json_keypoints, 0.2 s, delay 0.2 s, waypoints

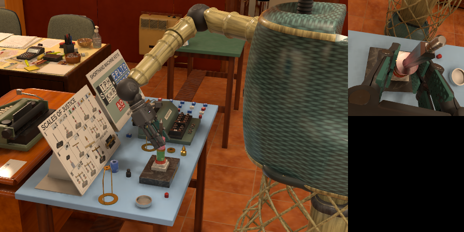R 522 -34 151, -60 0 -80, -1 100 0, 31. Base. Camera -141 1404 997, 35 -83 -42, -92 -40 3
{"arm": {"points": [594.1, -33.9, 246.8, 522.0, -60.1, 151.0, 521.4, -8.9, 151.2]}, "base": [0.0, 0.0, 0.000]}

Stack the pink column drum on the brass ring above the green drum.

{"arm": {"points": [594.4, -33.8, 247.0, 522.1, -70.2, 151.5, 521.2, 1.2, 151.7]}, "base": [0.1, 0.0, 0.001]}
